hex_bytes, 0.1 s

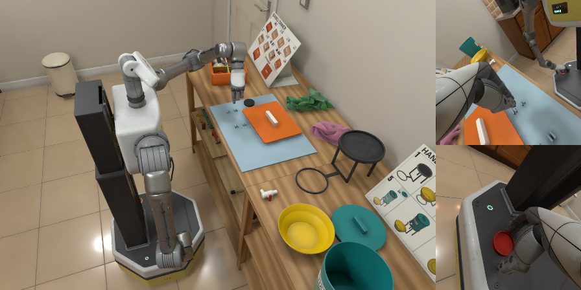R -270 1641 765, -1 100 1, -89 -1 45, 69, tips 12 9 134, 26 94 135, 7 94 136, -11 43 71. L 84 925 1190, 1 100 -4, -5 4 100, 0, tips 17 -43 135, 18 -54 135, 7 -48 71, -11 -45 63. Base. Camera 1919, 0 72 69, 100 0 0

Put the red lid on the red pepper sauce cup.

80078A7FC80C7FF7CC57A800800800800800800800800800800800800800800800800800800FFF7FF8258077FA7DB80A80080281A80180781C800800800
